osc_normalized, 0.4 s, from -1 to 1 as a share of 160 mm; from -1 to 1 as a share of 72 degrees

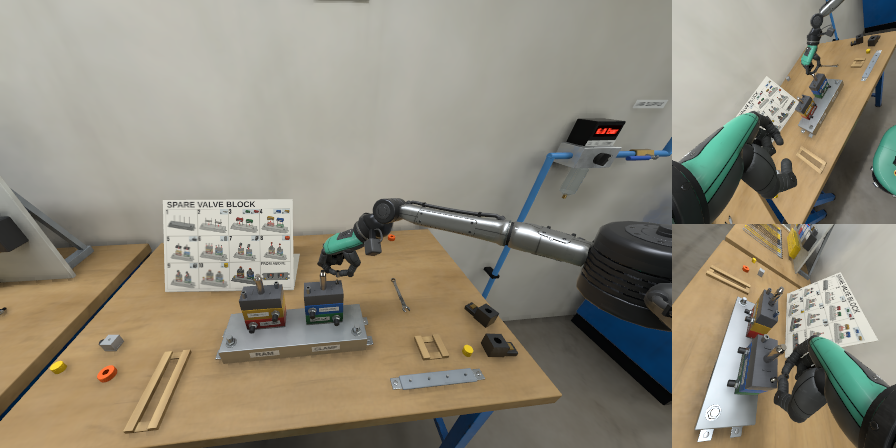R 550 -66 183, 0 1 -100, 39 92 1, 0, tips 17 35 106, 19 55 108, 7 45 62, -10 42 56, -22 42 51. L 271 329 446, 0 0 -100, -86 51 0, 12, tips 17 -28 106, 17 -67 108, 6 -44 74, -10 -40 66, -21 -39 59. Base. Camera 115 -10 600, 85 -10 -52, -11 -99 1

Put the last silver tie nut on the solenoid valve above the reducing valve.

[-0.006, 0.013, -0.034, 0.031, -0.008, 0.004, 0.99, 0.000, 0.000, 0.000, 0.000, 0.000, 0.000, 0.000, 0.000, 0.000, 0.000, 0.000, 0.000, 0.000, 0.000, 0.000, 0.000, 0.000, 0.000, 0.000, 0.000, 0.000, 0.74, 0.000, 0.000, 0.000, 0.000, 0.000, 0.000, 0.000, 0.000, 0.000, 0.000, 0.000, 0.000, 0.000, 0.000, 0.000, 0.000, 0.000, 0.000]
